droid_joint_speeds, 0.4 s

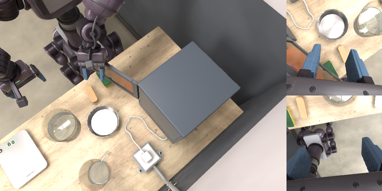R joints 96 93 -60 116 -67 101 -130, 508 -330 326, 0 0 -100, 0 -100 0, 94. L joints 141 34 -114 103 93 -31 -120, 598 -125 269, 46 -40 -79, -67 -74 -1, 48. Torso joints 214. Camera 957 -176 997, -23 19 -95, 64 77 0

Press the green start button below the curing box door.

[0.00, 0.00, 0.00, 0.00, 0.00, 0.00, 0.00, 0.00, 0.21, 0.37, -0.27, 0.54, -0.45, -0.05, 0.73, 1.00, 0.001]
